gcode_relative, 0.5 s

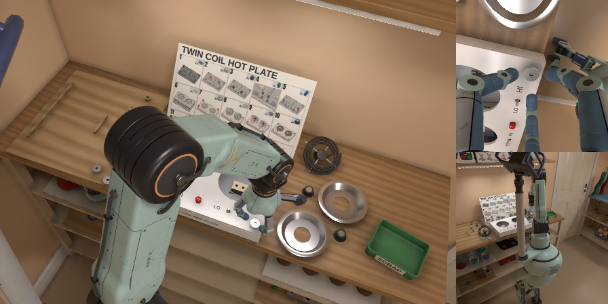R 314 -162 107, 1 0 -100, -96 29 -1, 42, tips 0 -29 146, 25 15 146, -25 14 147. Base. Camera -177 -218 1030, 57 17 -80, 35 -94 5

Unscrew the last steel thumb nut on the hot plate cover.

G91 G1 X0.3 Y1.4 Z-29.3 A0.0 B0.0 C0.0 S42.5
